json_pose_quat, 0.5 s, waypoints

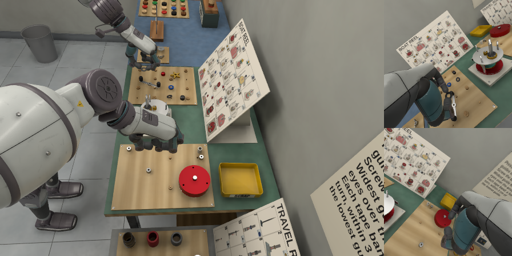R 623 -235 169, 0 0 -100, 100 -1 0, 12, tips 24 35 133, 26 81 135, 9 54 93. L 562 195 99, 0 1 -100, -99 16 0, 6, tips 24 -39 133, 27 -75 135, 9 -55 85. Base. Camera 643 -603 728, 11 62 -78, 99 -7 8
{"right": {"position": [0.623, -0.235, 0.169], "rotation": [0.002, 0.710, 0.704, 0.000], "gripper": 0.012, "thumb": [0.024, 0.035, 0.133], "index": [0.026, 0.081, 0.135], "middle": [0.009, 0.054, 0.093]}, "left": {"position": [0.562, 0.195, 0.099], "rotation": [0.003, -0.647, 0.763, 0.003], "gripper": 0.006, "thumb": [0.024, -0.039, 0.133], "index": [0.027, -0.075, 0.135], "middle": [0.009, -0.055, 0.085]}, "base": [0.000, 0.000, 0.000]}

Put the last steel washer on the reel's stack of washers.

{"right": {"position": [0.623, -0.235, 0.168], "rotation": [0.004, 0.709, 0.705, -0.002], "gripper": 0.011, "thumb": [0.023, 0.035, 0.133]}, "left": {"position": [0.573, 0.105, 0.173], "rotation": [0.003, -0.539, 0.842, 0.001], "gripper": 0.000, "thumb": [0.024, -0.042, 0.132], "index": [0.027, -0.072, 0.134], "middle": [0.009, -0.055, 0.084]}}
